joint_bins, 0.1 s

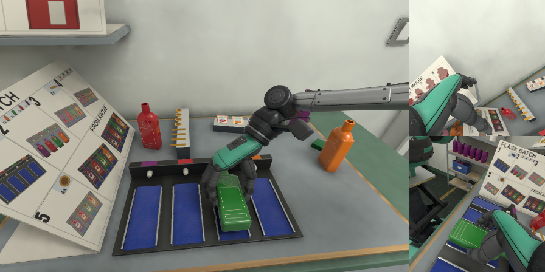R joints -55 134 53 104 149 -59 -55, 397 -95 73, -34 0 -94, -2 100 0, 52, tips 15 13 124, 20 80 125, 4 80 125, -12 80 122, -28 79 109. L joints 140 25 -84 72 83 -90 47, 560 80 482, 22 0 -98, -98 0 -22, 96, tips 15 12 123, 21 -106 124, 4 -106 125, -13 -107 122, -28 -104 102. Torso joints 230. Base. Head -6 29. Camera 154 -9 425, 80 -9 -60, -10 -99 1

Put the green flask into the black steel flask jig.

126 128 127 128 127 130 127 99 128 128 128 128 128 128 128 128 128 128 128 128 128 128 128 128 128 128 128 128 128 128 255 128 128 128 128 128 128 128 128 128 128 128 128 128 128 128 128 128 128 128 128 128
